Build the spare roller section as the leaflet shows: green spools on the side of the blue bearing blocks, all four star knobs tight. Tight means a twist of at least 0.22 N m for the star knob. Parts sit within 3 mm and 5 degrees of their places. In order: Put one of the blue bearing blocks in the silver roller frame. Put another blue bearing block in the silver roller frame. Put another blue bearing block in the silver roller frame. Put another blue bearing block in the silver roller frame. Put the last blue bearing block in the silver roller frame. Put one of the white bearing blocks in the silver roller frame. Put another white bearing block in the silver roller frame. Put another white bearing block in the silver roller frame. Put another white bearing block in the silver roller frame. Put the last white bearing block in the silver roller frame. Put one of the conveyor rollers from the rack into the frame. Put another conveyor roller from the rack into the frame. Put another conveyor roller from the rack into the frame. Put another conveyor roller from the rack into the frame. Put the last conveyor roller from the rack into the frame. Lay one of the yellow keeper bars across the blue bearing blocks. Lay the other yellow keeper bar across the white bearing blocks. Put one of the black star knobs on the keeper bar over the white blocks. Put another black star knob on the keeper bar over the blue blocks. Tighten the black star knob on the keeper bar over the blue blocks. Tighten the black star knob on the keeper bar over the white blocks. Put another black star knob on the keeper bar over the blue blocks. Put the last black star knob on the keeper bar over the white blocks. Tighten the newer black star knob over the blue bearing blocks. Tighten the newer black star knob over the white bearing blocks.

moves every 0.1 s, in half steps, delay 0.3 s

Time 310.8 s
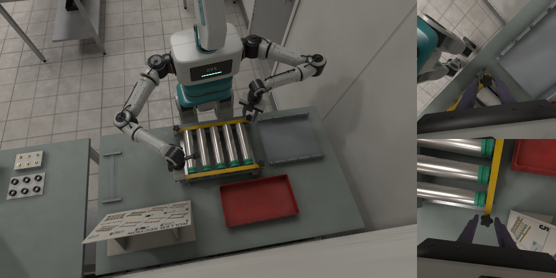C565 R463795335499600500527500404047e405739381 L552794416501600500593499464047e621724446

R500500502500386500500e496490501 L500500500500384500500e498490500
R500500502500386500500 L500500500500384500500
R500500500500384500500 L500500500500384500500
R500500498500384498500 L500500500500384500500
R500500498500384498500 L500500500500386500500e500494500
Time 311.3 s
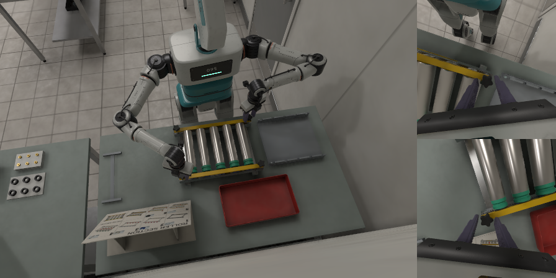C565 R464795335500600499598500480047e405737381 L553794416501600500575499566047e621722446

R500500500500384500500 L500500500500386500500
R500500502500384500500 L500500500500384500500
R501500502500384500500 L500500500502384500500e500494500
R500500500500384500500 L500500500502384500500
R500500500500384500500 L500500500500384500500
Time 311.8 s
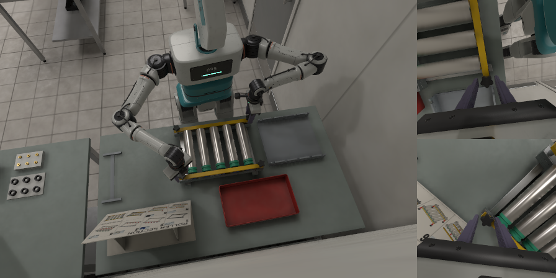C565 R464795335501600500554500584047e404736381 L553794417500600500465500594047e621721446

R500500500500386500500 L500500500500384500500
R502500500500386500500 L500500500500384500500e498492500
R502500499500384500500 L500500500500384500500
R500500498500384500500 L500500500500386500500
R500500500500384500500 L500500500500386500500
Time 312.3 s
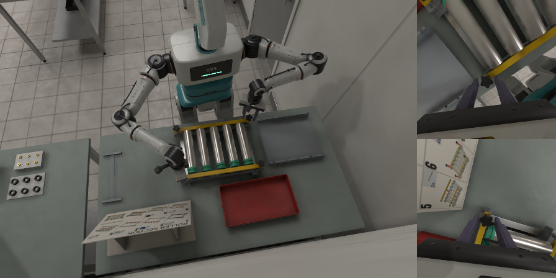C565 R464795336501600500450500587047e404735381 L552794417499600500401499512047e621720446

R500500500500384500500 L500500500500384500500e498492500
R500500500500384500460 L500500500500384500460
R498502500500384500460 L500500500500384500460
R498502500500392500460 L500500500500392500460
R500500500500434500500 L500500500500432500500
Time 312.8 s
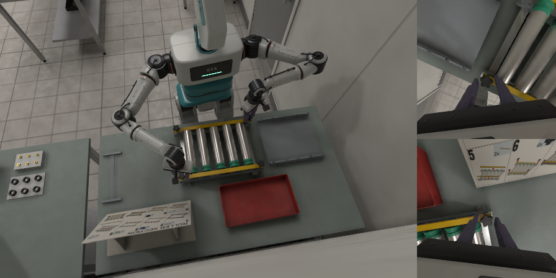C565 R463795335500600501400500495047e404735381 L552794417500600499444499417047e621719446

R500500500500478500463 L499500498498476501490
R502500500500496500500 L499500498498496501490
L499500498500502500490e499494498
Le499492498
hold
